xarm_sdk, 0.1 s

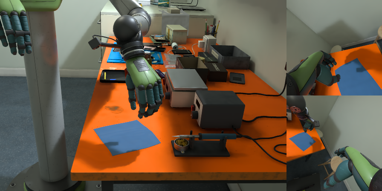R 559 0 1011, 0 0 -100, 94 35 0, 96, tips 15 -12 123, 21 106 124, 4 106 125, -13 107 122, -28 104 102. L 671 290 851, -2 0 -100, -96 -27 2, 34, tips 15 -22 124, 21 -71 125, 4 -71 125, -12 -72 122, -28 -74 109. Camera 1314 114 1192, -87 26 -41, 27 96 4
right.set_servo_cartesian([559.4, 0.0, 1011.0, 180.0, 0.0, 110.6])
right.set_gripper_position(850)
right.move_thumb(14.9, -12.0, 123.1)
right.move_index(21.1, 105.6, 124.2)
right.move_middle(3.9, 106.3, 125.3)
right.move_ring(-12.6, 106.7, 121.6)
right.move_little(-28.2, 104.3, 102.2)
left.set_servo_cartesian([671.4, 289.8, 851.0, 179.0, 0.1, -74.6])
left.set_gripper_position(299)
left.move_thumb(15.1, -22.4, 124.2)
left.move_index(20.9, -71.0, 125.1)
left.move_middle(4.1, -71.2, 125.3)
left.move_ring(-12.4, -72.0, 121.6)
left.move_little(-27.6, -74.0, 109.2)

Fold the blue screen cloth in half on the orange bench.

left.set_servo_cartesian([686.8, 277.6, 826.0, 179.0, 0.1, -75.6])
left.set_gripper_position(300)
left.move_thumb(15.2, -22.5, 124.0)
left.move_index(20.9, -71.7, 125.4)
left.move_ring(-12.5, -72.5, 121.7)
left.move_little(-27.5, -73.9, 109.2)
